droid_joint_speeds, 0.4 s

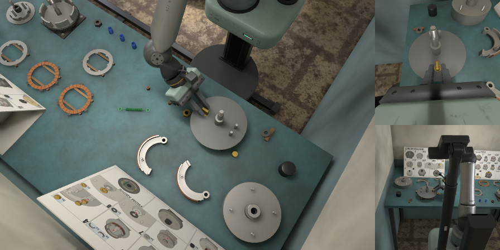R joints 2 31 4 113 -122 -52 -132, 511 161 65, 1 70 -72, 100 -2 0, 18. Torso joints 485. Camera 811 318 863, -27 -19 -94, -58 81 0

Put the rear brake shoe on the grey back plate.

[-0.01, -0.07, -0.01, -0.02, -0.04, -0.05, 0.09, 0.84, 0.000]
